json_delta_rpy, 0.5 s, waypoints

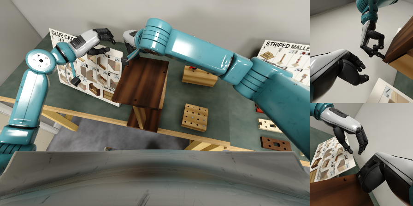R 506 92 1101, 19 18 -97, 86 45 25, 0, tips 21 45 80, 17 47 124, 6 44 74. L 532 175 1127, 63 -42 -65, -32 62 -72, 21, tips 15 -29 124, 21 -64 126, 4 -65 125. Base. Head 0 62. Camera 93 0 1480, 47 0 -88, 0 -100 0

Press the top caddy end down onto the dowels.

{"right": {"position": {"x": 0.2, "y": -1.4, "z": -18.4}, "rotation": {"roll": -0.7, "pitch": 0.8, "yaw": -0.1}, "thumb": {"thumb_x": 0.0, "thumb_y": 0.1, "thumb_z": -0.1}, "index": {"index_x": -0.8, "index_y": 1.9, "index_z": 1.0}, "middle": {"middle_x": 0.0, "middle_y": 0.0, "middle_z": -0.1}}, "left": {"position": {"x": 1.1, "y": 0.3, "z": -0.7}, "rotation": {"roll": 0.0, "pitch": 0.1, "yaw": 0.0}, "thumb": {"thumb_x": -0.5, "thumb_y": 0.7, "thumb_z": 0.4}, "index": {"index_x": 0.0, "index_y": 0.1, "index_z": 0.0}, "middle": {"middle_x": 0.0, "middle_y": 0.2, "middle_z": -0.1}}, "base": {"forward": 0.0, "left": 0.1, "turn_left": 0.0}}
